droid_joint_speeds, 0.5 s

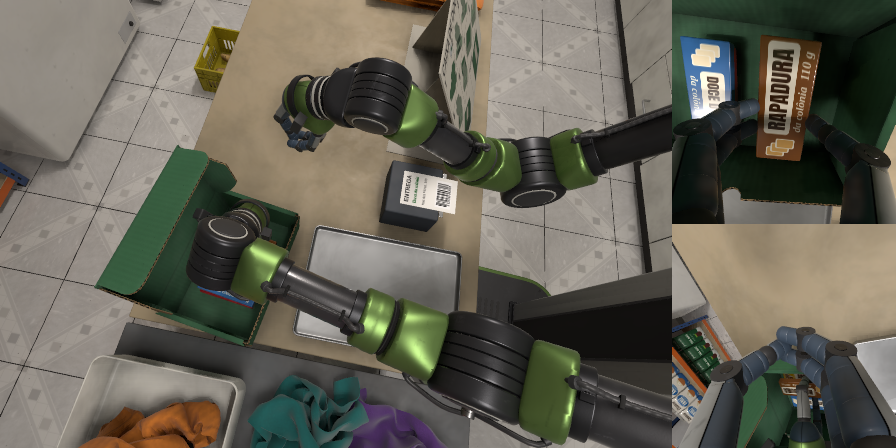R joints -12 30 96 -24 -73 -158, 723 -147 169, 29 -8 -95, -92 24 -30, 0, tips 0 -1 143, 12 2 144, -12 1 145. L joints -9 52 42 39 -83 91, 766 42 58, 14 -1 -99, -7 -100 0, 45, tips 0 29 145, 12 -32 147, -12 -32 146. Torso joints 553. Base. Camera 590 201 727, 3 -34 -94, -97 -24 5

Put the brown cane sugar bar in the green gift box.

[0.00, 0.00, 0.00, 0.00, 0.00, 0.00, 1.00, 0.000, 0.000, 0.000, 0.000, 0.000, 0.000, 0.000, 0.000, 0.000, -0.01, 0.03, -0.17, 0.01, 0.11, -0.09, 0.76, 0.000, 0.003, 0.002, 0.000, 0.001, -0.003, 0.000, 0.000, 0.000, 0.000, 0.000, 0.000, 0.000]
